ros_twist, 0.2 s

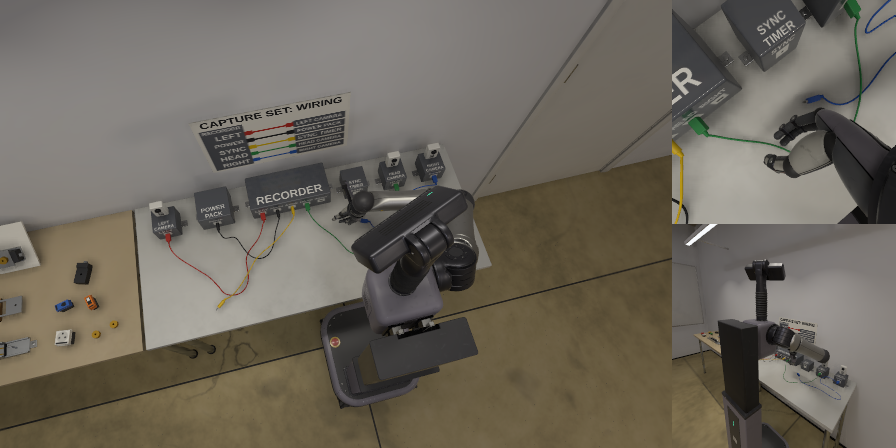R 411 58 100, 7 75 -65, 12 -66 -75, 22, tips 13 22 104, 20 56 105, 5 57 105, -8 34 55. Base. Camera -156 229 1514, 36 -10 -93, -24 -97 1

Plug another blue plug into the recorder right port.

twist: {linear: {x: -0.004, y: -0.095, z: -0.015}, angular: {x: -0.84, y: -0.32, z: 0.78}}
gripper: {position: 0.022}
thumb: {thumb_x: 0.000, thumb_y: 0.000, thumb_z: 0.000}
index: {index_x: 0.000, index_y: 0.000, index_z: 0.000}
middle: {middle_x: 0.000, middle_y: 0.000, middle_z: 0.000}
ring: {ring_x: 0.000, ring_y: 0.000, ring_z: 0.000}
cmd_vel: {linear: {x: 0.000, y: 0.000}, angular: {z: 0.00}}
